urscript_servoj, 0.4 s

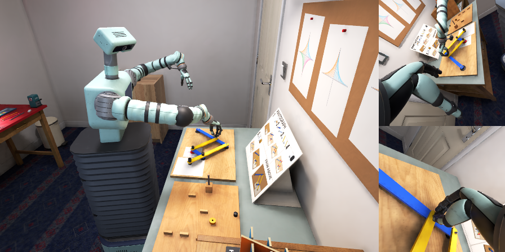R joints 85 26 -90 81 61 -61 83, 565 28 65, 5 -7 -100, 91 42 2, 8, tips 12 29 105, 18 48 105, 4 52 106. L joints 20 85 5 106 139 -93 -9, 420 369 273, 0 0 -100, -50 87 0, 81, tips 13 10 103, 18 -89 104, 3 -90 105. Torso joints 246. Base. Camera 348 -1105 734, 5 88 -46, 100 -8 -5
servoj([1.4843, 0.4616, -1.5641, 1.4092, 1.0678, -1.0714, 1.4406]) # right
rq_move(230) # right
set_thumb([0.012, 0.029, 0.105]) # right
set_index([0.018, 0.048, 0.105]) # right
set_middle([0.004, 0.052, 0.106]) # right
servoj([0.3441, 1.4799, 0.0883, 1.8581, 2.4332, -1.6176, -0.1521]) # left
rq_move(0) # left
set_thumb([0.013, 0.010, 0.103]) # left
set_index([0.018, -0.089, 0.104]) # left
set_middle([0.003, -0.090, 0.105]) # left
set_torso([0.246])
set_base([0.000, 0.000, 0.0000])

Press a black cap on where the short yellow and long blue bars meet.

servoj([1.4801, 0.4553, -1.5644, 1.3986, 1.0641, -1.0662, 1.4368]) # right
rq_move(255) # right
set_thumb([0.013, 0.039, 0.102]) # right
set_index([0.017, 0.044, 0.104]) # right
set_middle([0.004, 0.046, 0.104]) # right
